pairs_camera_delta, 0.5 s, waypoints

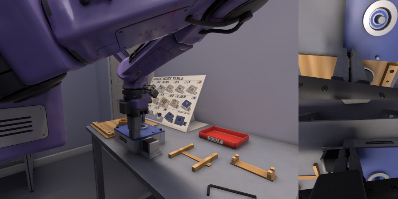R -50 117 506, 3 99 13, -71 -7 70, 8. L -38 91 686, 2 99 13, -85 9 -51, 8. Base. Camera 253, -2 -99 -14

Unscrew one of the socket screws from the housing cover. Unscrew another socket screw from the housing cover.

R: position x=+0 y=+0 z=+0 rotation rx=+0.2 ry=+7.7 rz=+1.1 grip=+15 | L: position x=+0 y=+1 z=+0 rotation rx=+0.4 ry=+7.6 rz=+0.7 grip=+15 | base forward=+0 left=+0 turn_left=+0.0
